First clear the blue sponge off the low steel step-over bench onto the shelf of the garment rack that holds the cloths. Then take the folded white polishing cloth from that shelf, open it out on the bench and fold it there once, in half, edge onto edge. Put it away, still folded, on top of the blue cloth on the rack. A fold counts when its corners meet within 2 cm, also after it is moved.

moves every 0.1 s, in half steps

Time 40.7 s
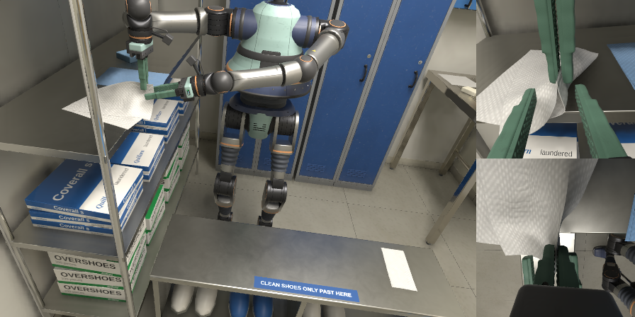C535 R439610492500600500518500598002e421577556 L441613491403524500500500600044e567591515

L500498500
hold
hold
L500500500500500500486
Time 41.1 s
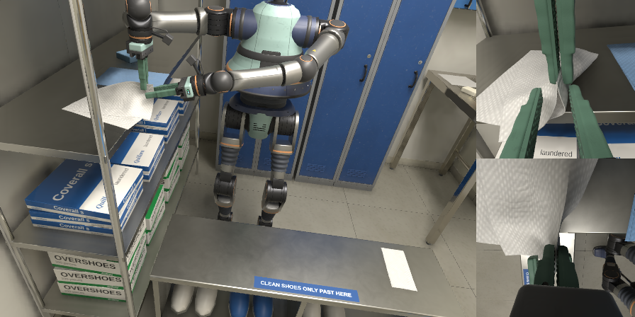C535 R439610492500600500518500598002e421577556 L441613491403524500500500600030e567591515

hold
hold
hold
L502502499500500500484
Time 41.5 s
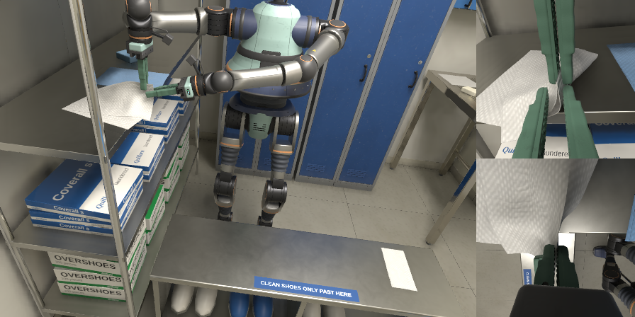C535 R439610492500600500518500598002e421577556 L441613491403524500500500600016e567591515

hold
L502500493
hold
hold
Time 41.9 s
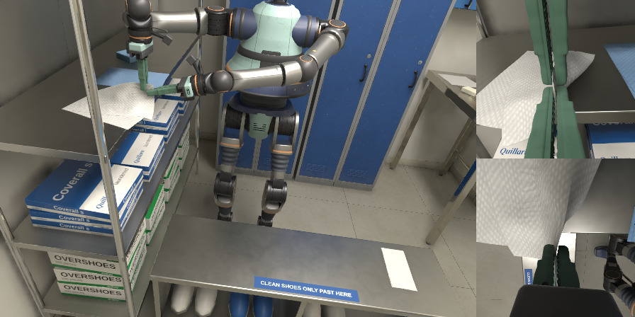C535 R439610491500600499518501598003e421577556 L441613492403524502502500600002e567591515

hold
hold
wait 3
R500500504503500501506
R498500505504500500515
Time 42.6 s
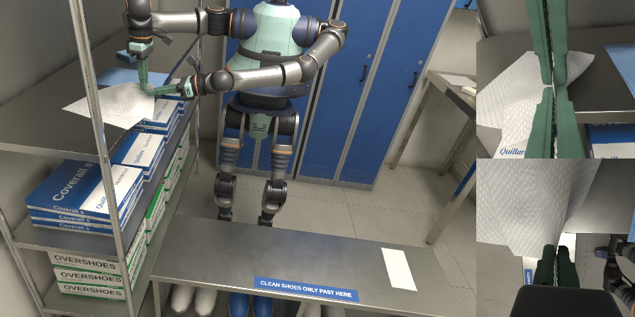C535 R439610491500600499517501599008e421577556 L441613492403524502502500600002e567591515

R496500506e498492501
R493498503502502499519e495490504
R488498503e496494506
R480500504500500500512e497498508
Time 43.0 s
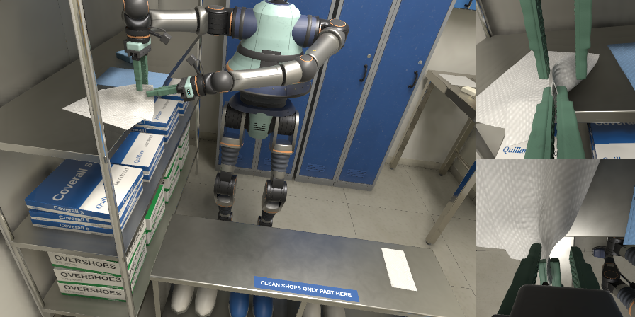C535 R437609492500600500518500598036e421575556 L441613491403524500500500600002e567590515

R455502507e494500517
R431504510500500500505e491498525
R415504514
R410504516500500500504
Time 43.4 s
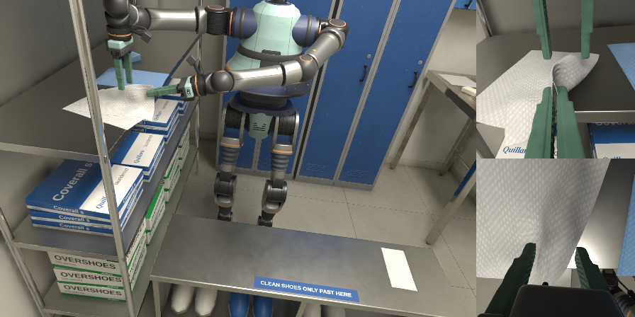C535 R422610494500600500518499598048e419575561 L441613491403524500500500600002e567590515

R410504516
R412504516
R428502513499500503500
R448502510
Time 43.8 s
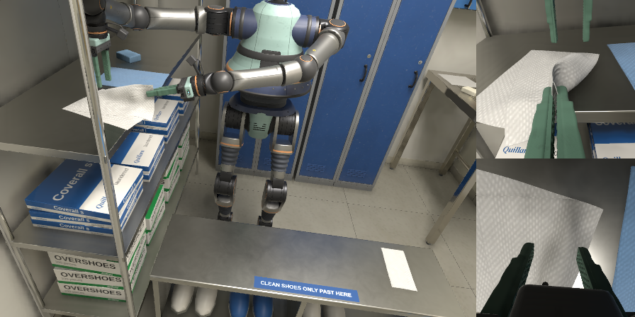C535 R404611498500600500518500598048e418575564 L441613491403524500500500600002e567590515

R474500504
R492500501
hold
hold
R493508509502508499500
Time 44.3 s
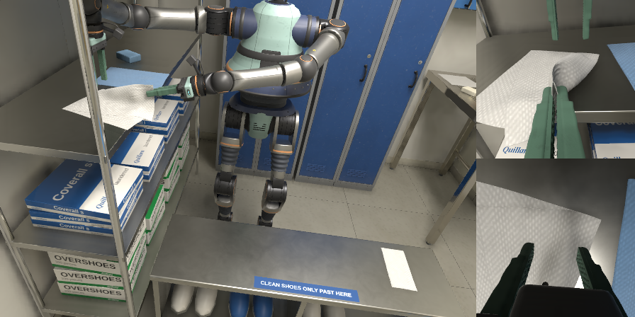C535 R402611498500600500518500598048e418574564 L441613491403524500500500600002e567590515

R484520519504516499500
R481538527504520499500
R481550527504520499500
R487548516502512499500
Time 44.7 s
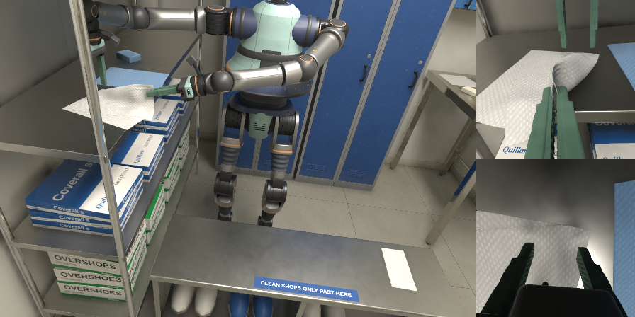C535 R398619503501600503531497595048e416576568 L441613491403524500500500600002e567590515

R495536504 L500500500
R500520500
hold
R501504502500500500503
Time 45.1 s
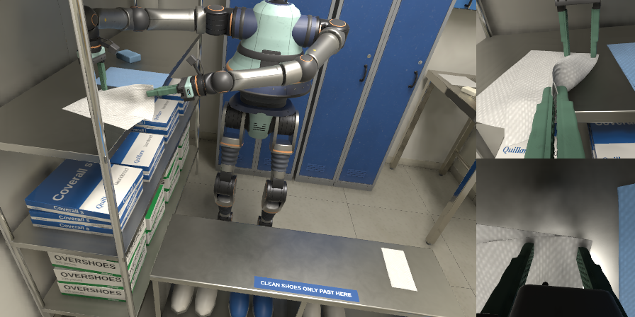C535 R398623504501600502533497594048e416577570 L441613491403524500500500600002e567590515

hold
R500502500
hold
hold
R500504500498500501500
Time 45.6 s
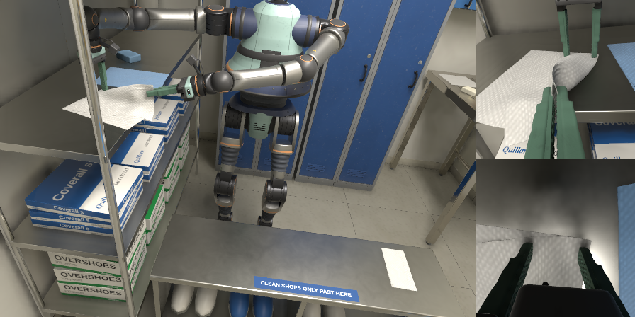C535 R398623504501600502533498594051e416577570 L441613491403524500500500600002e567591515

R500504500493500503500
R500504500493500503500
R500504500496500501497
hold
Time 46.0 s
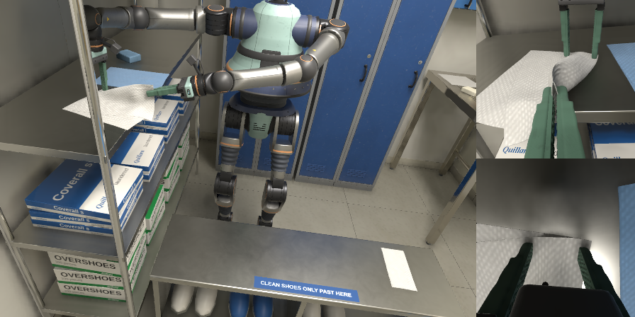C535 R398624504499600498533502594049e415577573 L441613491403524500500500600002e567590515

hold
hold
hold
R499506498502500499500
R499506498504500499493
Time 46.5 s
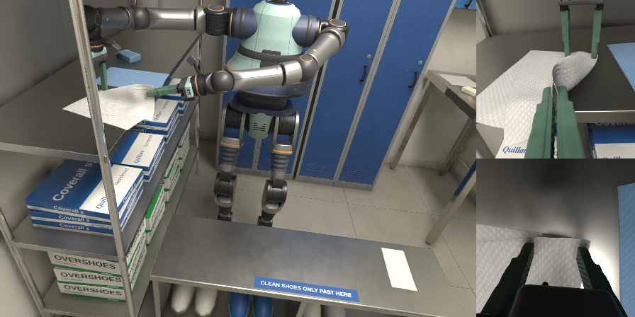C535 R398624504500600499533501594048e415577573 L442613491403524500500500600002e567590515

R501506502
R502506506500500500490
R502506510
R501506508500500500490
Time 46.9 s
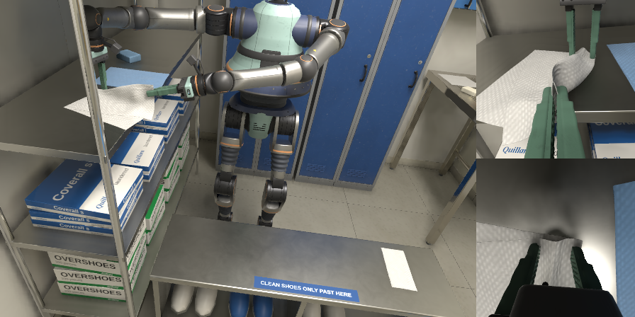C535 R398624505500600499533501594031e415577574 L442613491403524500500500600002e567590515

R503506507500500500490
R503506507500500500492
R502506510
R504506509502498499492
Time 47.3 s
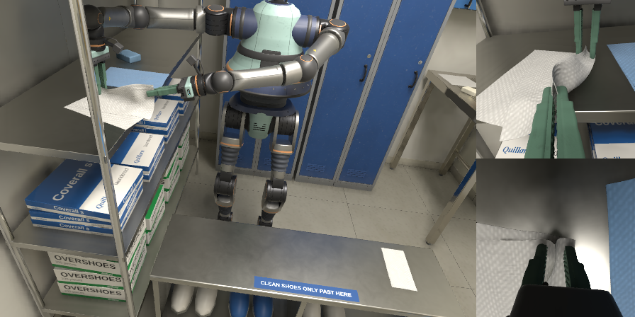C535 R399624507500600499533501594015e415577576 L442613491403524500500500600002e567591515

R504506509
R501506508502500499494
R503504512500500500494
R503504514
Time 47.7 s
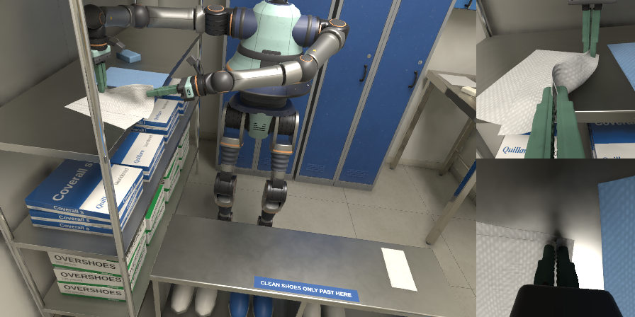C535 R400624509500600499533501594003e415577578 L441613491403524500500500600002e567591515

R501502508
R501500502
R500498500
hold
R500498500
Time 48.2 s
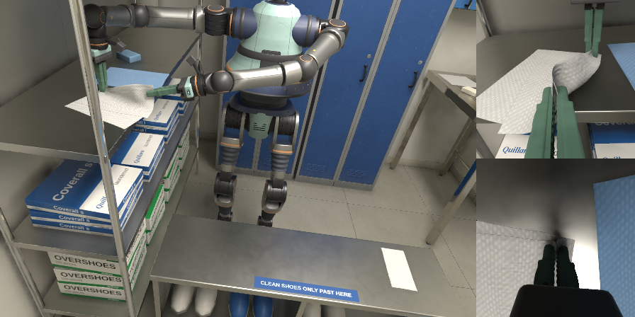C535 R400623510500600499533501595002e414576579 L441613491403524500500500600002e567590515

hold
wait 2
R504496499500502500500 L504500500
R510492498 L512500497
R525480497500504500500 L528500495
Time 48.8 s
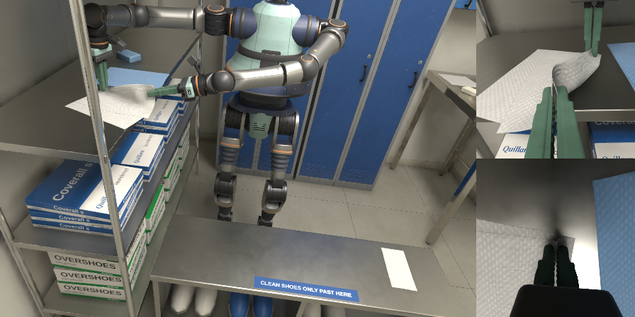C535 R401622509500600499533501594002e414576579 L443613490403524500500500600002e568590514

R539470495502508499500 L541502495
R550464491502510499500 L550502491501500497500
R556466489500508500500 L556500491
R566472482 L568498488500500496500
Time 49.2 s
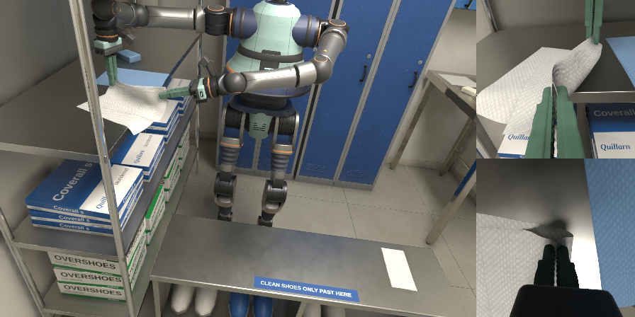C535 R411615508500600500539500592002e415576576 L453613489403526500500500600002e580588508

R575482479502500499500 L578498486
R585490471502496499500 L587496481499502496500
R588494467500492500500 L591496479500502496500
R589496469500492500500e511498453 L593494480500502496500
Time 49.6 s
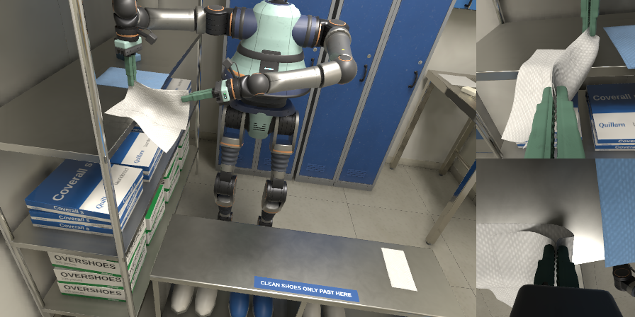C535 R429612502500600500537500593002e417577568 L472612485404529500500500600002e598584504

R589496469500492500500e514494449 L594496482500502496500
R590496467499492498500 L593494480500502496500e583486504
R590496467499492498500e523494444 L593496480500502496500
R589496469500492500500 L591496481500502494500
